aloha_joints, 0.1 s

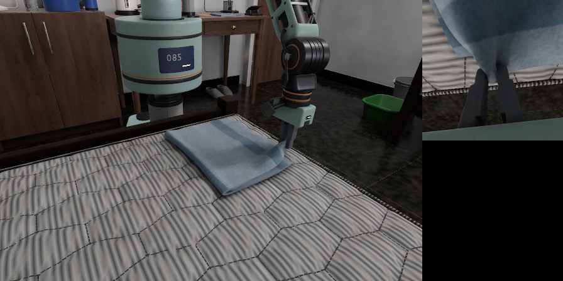R joints -13 76 -16 66 20 41 80, 698 44 569, 0 -4 -100, -100 -6 0, 11. Torso joints 29. Camera 1078 -413 914, -74 46 -50, 52 86 2
[-0.234, 1.324, -0.281, 1.154, 0.355, 0.710, 1.395, 0.14, 0.029]

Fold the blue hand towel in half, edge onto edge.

[-0.333, 1.365, -0.405, 1.132, 0.309, 0.732, 1.530, 0.07, 0.029]
